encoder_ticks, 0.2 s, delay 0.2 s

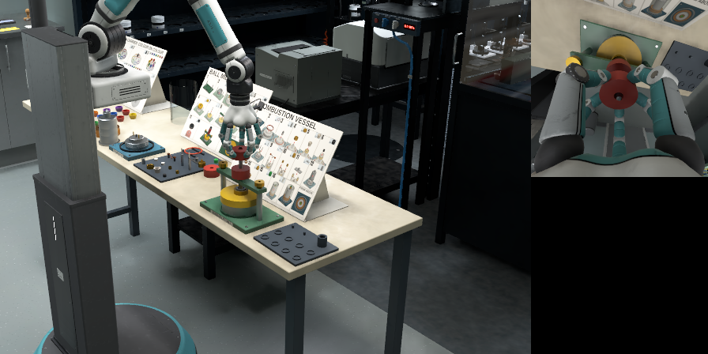R joints 60 32 117 -1 30 72, 294 -402 1065, 0 -1 -100, -66 -75 1, 49, tips 0 -34 146, 30 -10 146, 19 26 146, -19 26 146, -32 -10 146. Torso joints 902. Base. Camera -922 -2042 1855, 57 72 -40, 78 -62 1
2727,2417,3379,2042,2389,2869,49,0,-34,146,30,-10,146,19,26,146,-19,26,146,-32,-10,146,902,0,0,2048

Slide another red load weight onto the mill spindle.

2728,2467,3370,2041,2346,2868,35,0,-4,130,-9,1,120,-7,-5,121,7,-7,118,10,-3,120,902,0,0,2048
